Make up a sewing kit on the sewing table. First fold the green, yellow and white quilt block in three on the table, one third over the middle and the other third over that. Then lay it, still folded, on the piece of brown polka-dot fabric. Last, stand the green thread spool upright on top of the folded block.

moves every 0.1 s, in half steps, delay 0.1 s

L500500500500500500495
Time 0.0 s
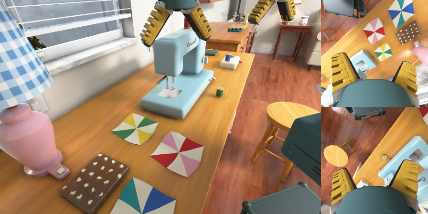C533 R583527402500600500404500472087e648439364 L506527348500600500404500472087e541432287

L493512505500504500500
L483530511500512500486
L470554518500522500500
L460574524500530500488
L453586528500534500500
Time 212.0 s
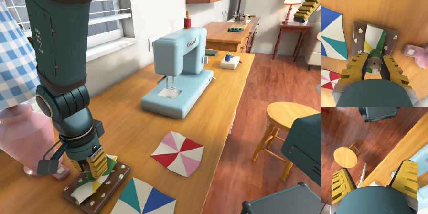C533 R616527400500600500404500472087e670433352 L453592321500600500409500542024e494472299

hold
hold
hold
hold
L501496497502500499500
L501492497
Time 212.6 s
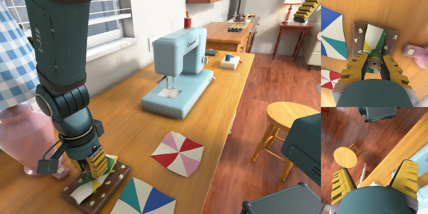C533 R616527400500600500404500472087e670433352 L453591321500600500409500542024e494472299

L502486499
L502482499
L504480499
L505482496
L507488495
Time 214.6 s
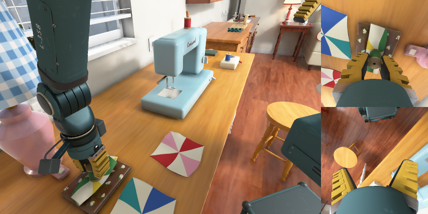C533 R616527400500600500404500472087e670433352 L455590320501600499409501542024e495471298

hold
hold
hold
L500498500500500500510
L500498500500500500539
hold
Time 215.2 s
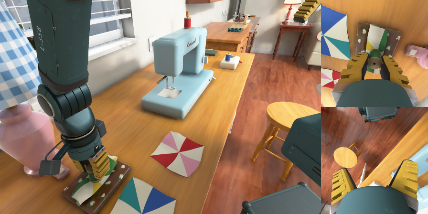C533 R616527400500600500404500472087e670433352 L455591320500600500409501542024e494471298

hold
hold
hold
hold
L500482500
L500462500500500500503
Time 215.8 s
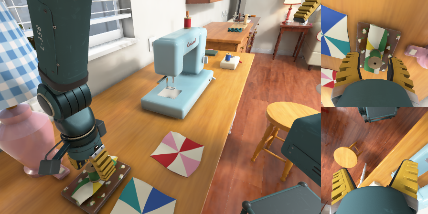C533 R616527400500600500404500472087e670433352 L455591320500600500409501542058e494471298

L500438500
L506426498500502500506
L517422494
L534428489
L550438485
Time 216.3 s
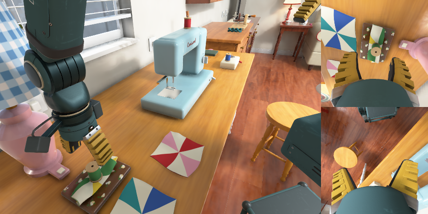C533 R616527400500600500404500472087e670433352 L456575320500600500410500543065e502460295

L560448484500498500503
L556460485
L543470488
L521486494
L507496497
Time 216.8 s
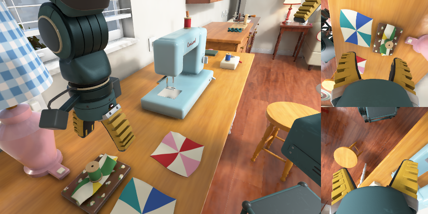C533 R616527400500600500404500472087e670433352 L469563316499600500409500542069e515447292

hold
hold
hold
hold
hold
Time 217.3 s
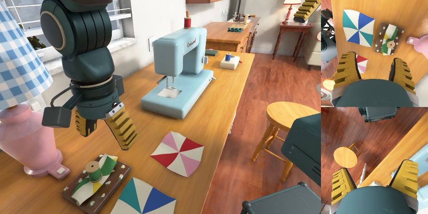C533 R616527400500600500404500472087e670433352 L470562316500600500409500542069e516446292

hold
hold
hold
hold
hold
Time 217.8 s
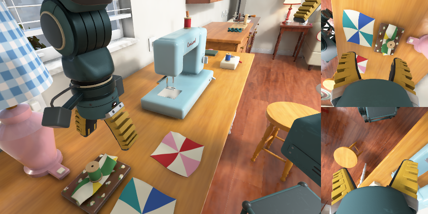C533 R616527400500600500404500472087e670433352 L470562316500600500409500542069e516446292

done
